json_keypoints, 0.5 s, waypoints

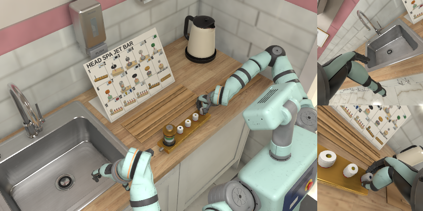R 486 -105 50, 0 1 -100, 96 -27 -1, 22, tips 12 21 104, 20 55 104, 6 57 105. L 356 479 272, 0 1 -100, -91 -42 -1, 81, tips 13 10 103, 18 -89 104, 3 -90 105. Base. Camera -89 690 1118, 50 -46 -73, -68 -73 -1
{"right": {"points": [486.5, -106.0, 169.8, 465.6, -99.5, 50.0, 506.5, -111.0, 49.7], "thumb": [12.4, 21.2, 104.3], "index": [19.9, 55.2, 104.5], "middle": [5.6, 57.2, 104.9]}, "left": {"points": [355.9, 478.3, 391.6, 310.7, 457.9, 271.3, 402.0, 500.1, 271.9], "thumb": [12.7, 10.3, 103.3], "index": [17.8, -89.0, 104.3], "middle": [3.4, -89.5, 105.2]}, "base": [0.0, 0.0, 0.000]}

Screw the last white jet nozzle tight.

{"right": {"points": [486.5, -106.1, 168.6, 466.8, -124.5, 48.8, 503.7, -88.3, 48.4], "thumb": [12.8, 16.7, 104.3], "index": [19.9, 61.1, 105.4], "middle": [5.6, 61.3, 104.8]}, "left": {"points": [355.6, 477.4, 392.1, 310.5, 457.1, 271.8, 401.8, 499.3, 272.4]}, "base": [0.1, 0.1, 0.000]}
